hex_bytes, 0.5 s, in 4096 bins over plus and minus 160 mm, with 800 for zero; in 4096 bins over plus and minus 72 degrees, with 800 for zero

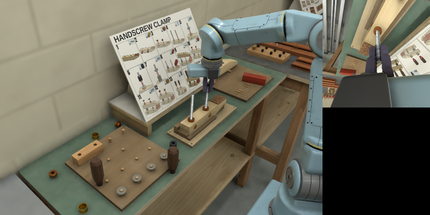R 168 521 872, 1 100 0, -100 1 -4, 9. Base. Camera 665, 0 57 82, 100 0 0

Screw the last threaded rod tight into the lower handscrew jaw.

8237F9801802802ADCFFF800800800
